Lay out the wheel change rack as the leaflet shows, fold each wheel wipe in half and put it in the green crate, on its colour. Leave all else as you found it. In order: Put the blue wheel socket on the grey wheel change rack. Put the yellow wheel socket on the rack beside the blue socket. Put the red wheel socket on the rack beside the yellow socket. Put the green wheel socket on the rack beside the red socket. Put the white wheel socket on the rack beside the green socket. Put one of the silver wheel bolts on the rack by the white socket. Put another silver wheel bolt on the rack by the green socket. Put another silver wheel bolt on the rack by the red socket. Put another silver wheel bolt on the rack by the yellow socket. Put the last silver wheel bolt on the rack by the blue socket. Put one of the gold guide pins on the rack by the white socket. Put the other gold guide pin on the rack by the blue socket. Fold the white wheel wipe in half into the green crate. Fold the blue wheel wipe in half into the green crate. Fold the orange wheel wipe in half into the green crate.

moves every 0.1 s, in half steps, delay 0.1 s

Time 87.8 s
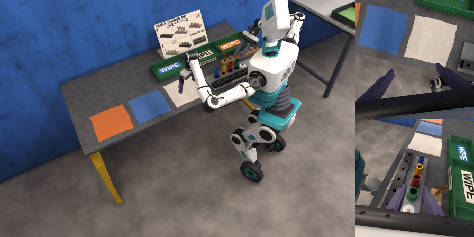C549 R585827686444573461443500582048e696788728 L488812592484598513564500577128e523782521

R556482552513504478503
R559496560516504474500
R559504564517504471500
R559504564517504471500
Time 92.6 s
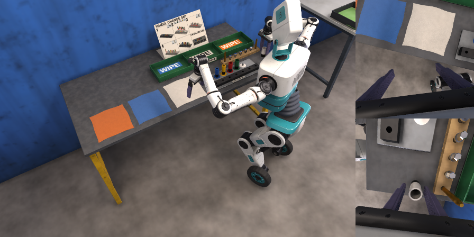C549 R642849718500600500453500588055e716791713 L502812580484598513564500577128e536782510

hold
R500500500499500498465
hold
hold
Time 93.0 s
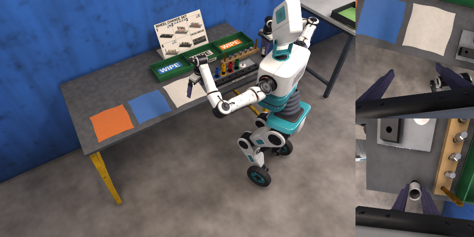C549 R642849719500600500453500588033e716791713 L502812580484598513564500577128e536782510

R501488502
R503472501
R499456498
R494446496
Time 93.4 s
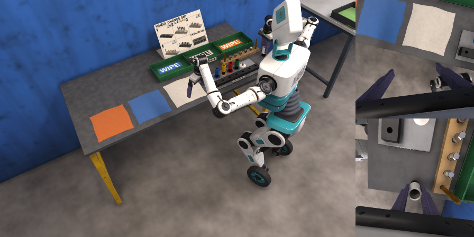C549 R642847719501600500453501588033e716790713 L502812581484598513564500577128e536782510

R478446487500498500500
R458454474
R441474463e440466524
R429490457e433464523
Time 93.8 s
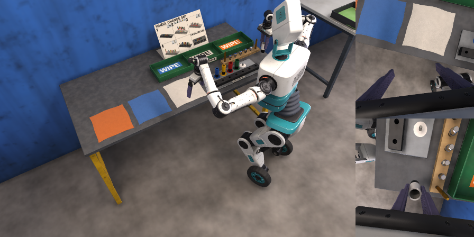C549 R637836716501600500452500588033e710787716 L502812580484598513564500577128e536782510

R425498455
R423500454
R424500451
R424502451
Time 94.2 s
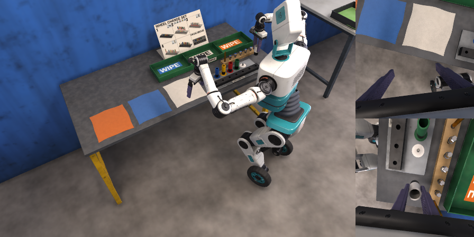C549 R621835706501600500452500588033e693779721 L502812581484598513564500577128e536782510

R426500452
R429498453e420478498
R436506458e430482495
R450514467
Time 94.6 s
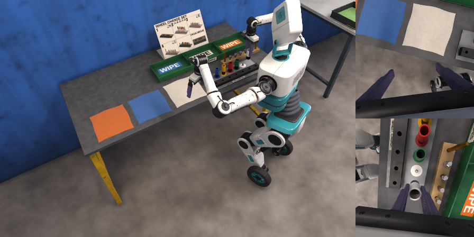C549 R605835695501600500452501588033e674775722 L502812581484598513564500577128e536782510

R471520483
R489522496
R498518501
R499512503
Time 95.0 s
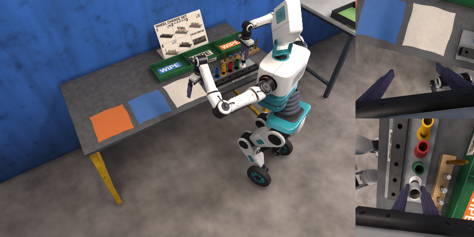C549 R597839690501600500452501588033e665775721 L502812580484598513564500577128e536782510

hold
R500500500
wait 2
R500500500
R499504503
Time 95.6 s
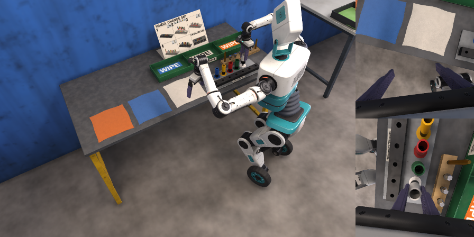C549 R597841691501600500452500588033e665776721 L502812580484598513564500577128e536782510

R499506503
R501506502
R501508502
R500510500
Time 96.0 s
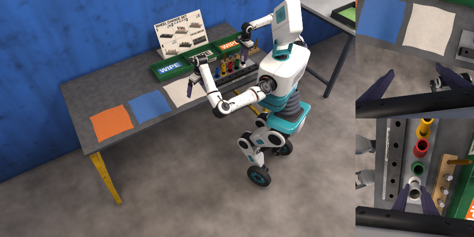C549 R597842691501600500452500588033e666776721 L502812580484598513564500577128e536782510

R500508500
R500508500
R501510502
R499510503
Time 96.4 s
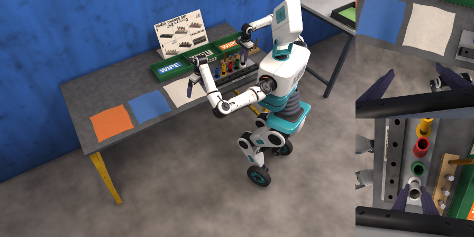C549 R597844691500600500452500588033e666777722 L502812580484598513564500577128e536782510

R501508502
hold
R501502502
R501504502
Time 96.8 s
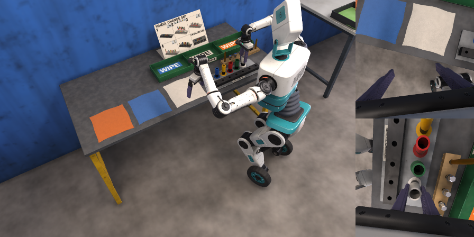C549 R597846691500600499452501588033e666778722 L502812580484598513564500577128e536782510

R501506502
R499506503
R499506503
R501504502
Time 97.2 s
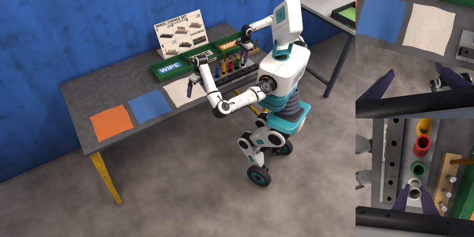C549 R597847691500600499452501588033e666779722 L502812580484598513564500577128e536782510

R501502502
hold
hold
R500500500500500500500
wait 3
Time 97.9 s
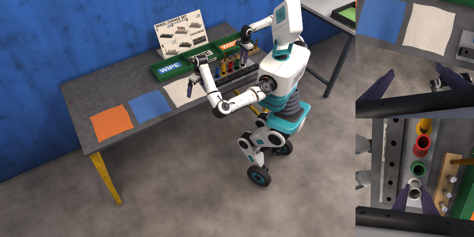C549 R597847691500600499452501588033e666779722 L502812580484598513564500577128e536782510

hold
hold
hold
hold
R500500500500500500517
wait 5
R500488500
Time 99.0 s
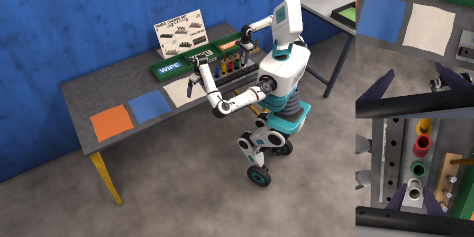C549 R597847691500600500452501588050e666779722 L502812580484598513564500577128e536782510

R500474500
R499456503
R499442503
R502434504
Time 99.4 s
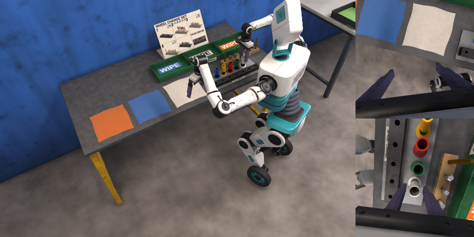C549 R597842692500600499452501588050e666777722 L502812580484598513564500577128e536782510

R506434508502500499497
R518450531
R530470554500500500490
R537486569500502500494
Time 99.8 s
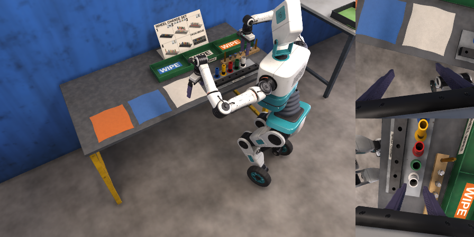C549 R599828695500600500452500588049e668772721 L502812580484598513564500577128e536782510

R540496574e553508502
R538500575
R538500575500500500497
R538500575
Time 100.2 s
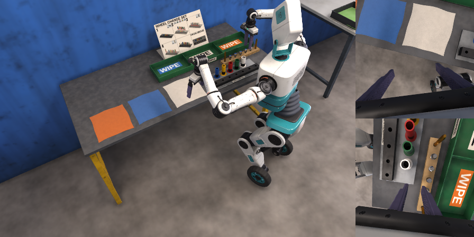C549 R607826711500600500452500588040e680775722 L502812580484598513564500577128e536782510

R538502575502502499492
R534512568
R529522557
R520538539
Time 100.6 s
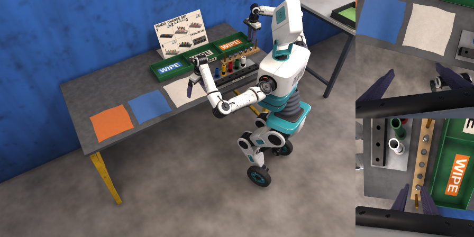C549 R615828727500600500453500588035e688778722 L502812580484598513564500577128e536782510

R510548520
R502546508e507508501
R499538503
R500530500
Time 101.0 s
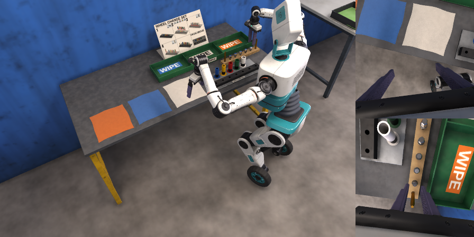C549 R618837733500600500453500588035e691782722 L502812581484598513564500577128e536782510

R500522500
R500510500
hold
hold
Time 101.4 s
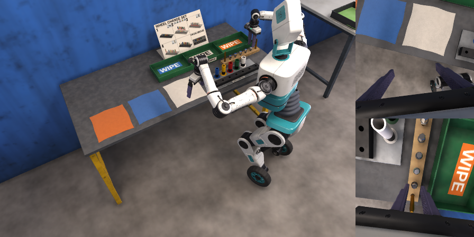C549 R618842733500600500453500588035e692783722 L502812580484598513564500577128e536782510

R498508501
R497516499
R499522498
R500522500
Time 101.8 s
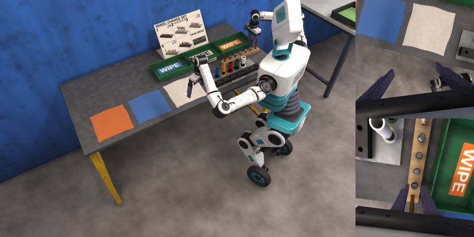C549 R618843733500600500453500588035e692784722 L502812580484598513564500577128e536782510

R500518500
R500514500
R500510500
hold
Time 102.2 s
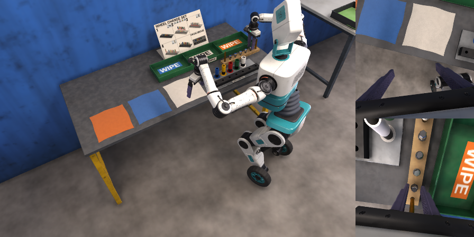C549 R618848733500600500453500588035e692785722 L502812580484598513564500577128e536782510

R500502500
hold
hold
hold
R500500500500500500465
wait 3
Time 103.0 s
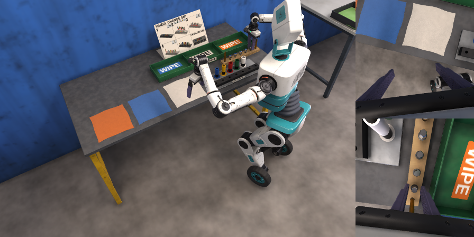C549 R618848733500600500453500588035e692785722 L502812580484598513564500577128e536782510

hold
hold
hold
hold
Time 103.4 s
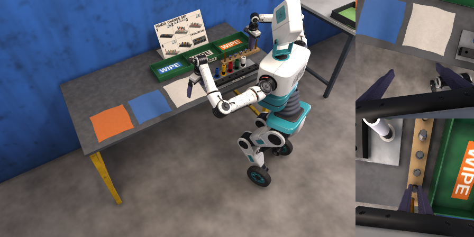C549 R618848733500600500453500588016e692785722 L502812580484598513564500577128e536782510

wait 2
R500492500
R502482499
R502472499
R502462499
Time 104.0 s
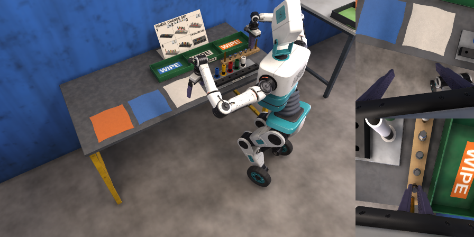C549 R618846733500600501453500588016e692785722 L502812580484598513564500577128e536782510

R502446499
R499432498
R498422496
R499420489e487468496
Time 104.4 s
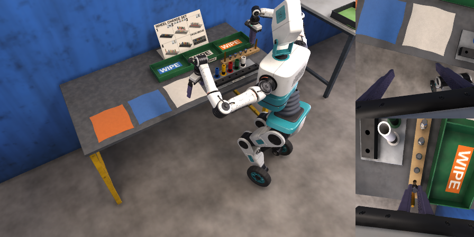C549 R618833732500600500453500588016e691782722 L502812580484598513564500577128e536782510

R494436467e487468496
R489454443
R486476429
R484494420
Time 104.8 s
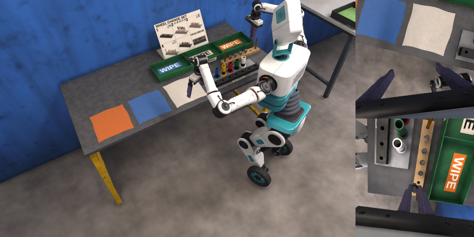C549 R617820723500600501453499588016e689776721 L502812580484598513564500577128e536782510

R483500417
R484500416
R483500419
R483500419e469478496
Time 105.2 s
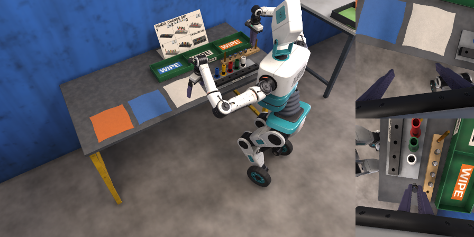C549 R613820705500600501453499588016e684773721 L502812580484598513564500577128e536782510

R483500419e466476495
R483500417e459478494
R483504417e453478492
R483508421e453480490
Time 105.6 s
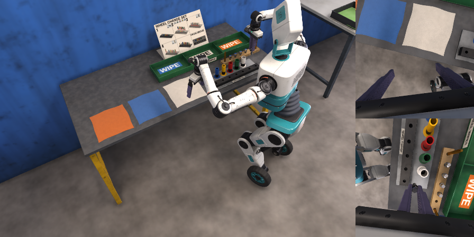C549 R609820686500600501453499588016e676768720 L502812580484598513564500577128e536782510

R485522436e461490493
R490538454
R494548476
R500552491
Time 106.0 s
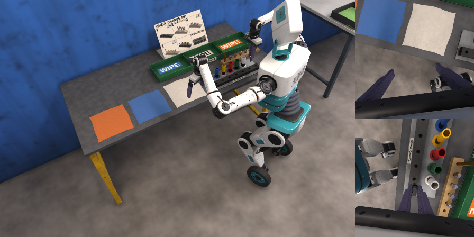C549 R607826674500600501453499588016e667766718 L502812580484598513564500577128e536782510

R502548499
R500540500
R500528500
R500518500
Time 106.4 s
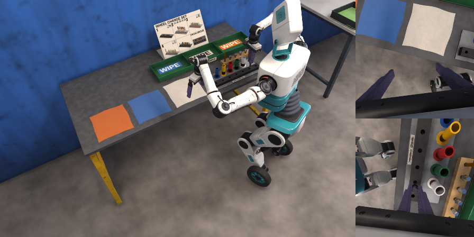C549 R607837673500600500453500588016e665770720 L502812580484598513564500577128e536782510

R500510500
hold
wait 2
R498502501
R496506502
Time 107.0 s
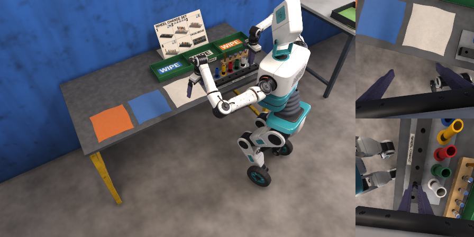C549 R607838673500600500453500588016e665772720 L502812580484598513564500577128e536782510

R496508502
R498510501
R500510500
R500508500
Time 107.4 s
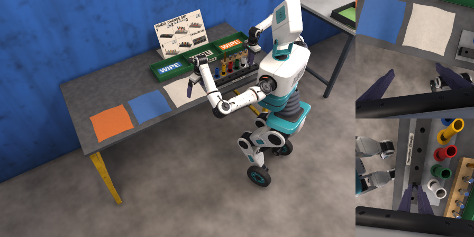C549 R606840674500600501453500588016e664773720 L502812580484598513564500577128e536782510

R500506500
R500508500
R500508500
R500510500
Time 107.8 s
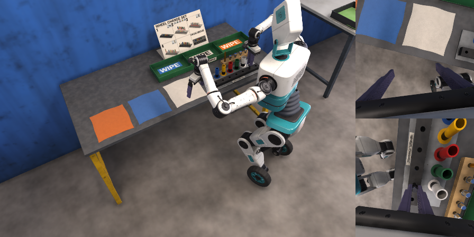C549 R606842674500600501453500588016e664774721 L502812580484598513564500577128e536782510

R500510500
R498510501
R498510501
R500510500
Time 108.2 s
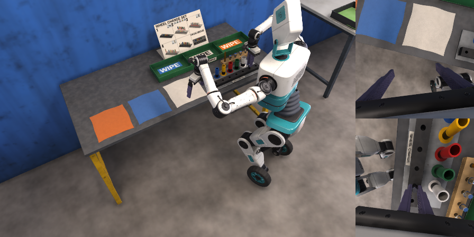C549 R606844674500600500453500588016e664775721 L502812580484598513564500577128e536782510

R500510500e499496498
R500510500
R500508500
R500506500
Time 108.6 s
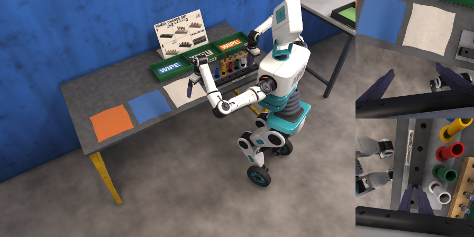C549 R606847673500600500453500588016e664775721 L502812580484598513564500577128e536782510

R500504500
R500506500
hold
R500500500
hold
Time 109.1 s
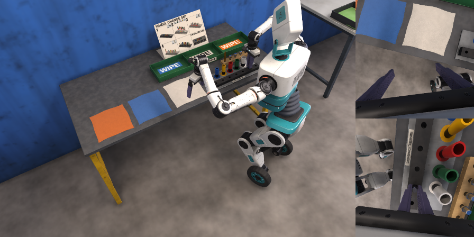C549 R606847673500600501453500588016e664775721 L502812580484598513564500577128e536782510

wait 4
R500500500500500500517
hold
hold
hold
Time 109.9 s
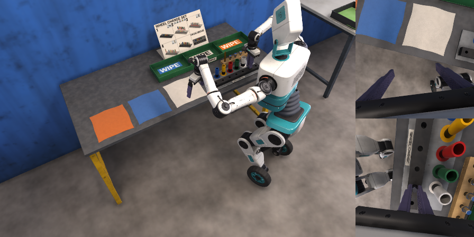C549 R606847673500600501453500588022e664775721 L502812580484598513564500577128e536782510

hold
hold
R498486501
R498470501
R501454502
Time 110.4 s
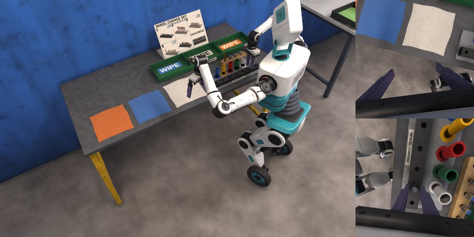C549 R606846674500600500453500588033e664775721 L502812580484598513564500577128e536782510

R501442502
R502434504
R501436511
R502450535
